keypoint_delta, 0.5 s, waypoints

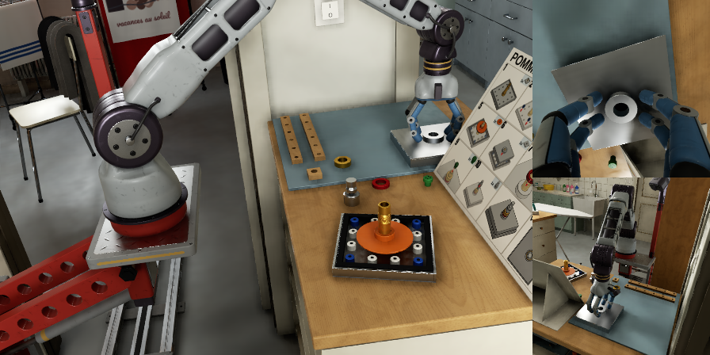R 336 553 1135, -1 100 -1, 98 1 -18, 51, tips 18 -34 146, 18 33 147, -18 34 146, -18 -34 146. Base. Camera 600, -5 48 87, 99 11 0

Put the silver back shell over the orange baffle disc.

R500501500514500497487500502t500508500i500492500m500493500r500507500 B500500500
